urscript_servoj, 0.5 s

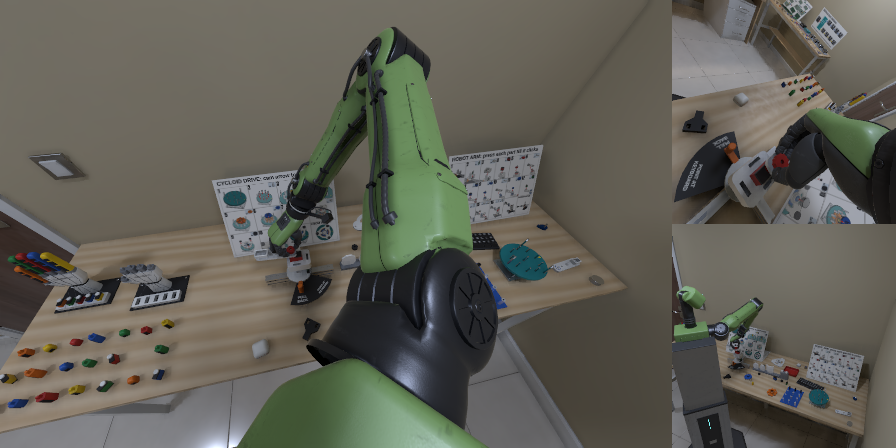R joints -52 123 112 10 66, 408 -311 193, 4 -11 -99, 43 90 -9, 18, tips 15 30 124, 24 62 126, 7 63 125, -10 40 62. Torso joints 807. Base. Head -58 50. Camera 91 -65 757, 34 -54 -77, -85 -53 0
servoj([-0.9080, 2.1416, 1.9564, 0.1768, 1.1458])
rq_move(207)
set_thumb([0.015, 0.030, 0.124])
set_index([0.024, 0.062, 0.126])
set_middle([0.007, 0.063, 0.125])
set_ring([-0.010, 0.040, 0.062])
set_torso([0.807])
set_base([0.000, 0.000, 0.0000])
set_head([-1.0108, 0.8728])

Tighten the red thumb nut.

servoj([-0.8615, 1.9805, 2.0262, -0.0364, 1.5474])
rq_move(249)
set_thumb([0.016, 0.040, 0.121])
set_index([0.023, 0.058, 0.124])
set_middle([0.006, 0.058, 0.124])
set_ring([-0.010, 0.041, 0.058])
set_base([0.000, 0.000, -0.0005])
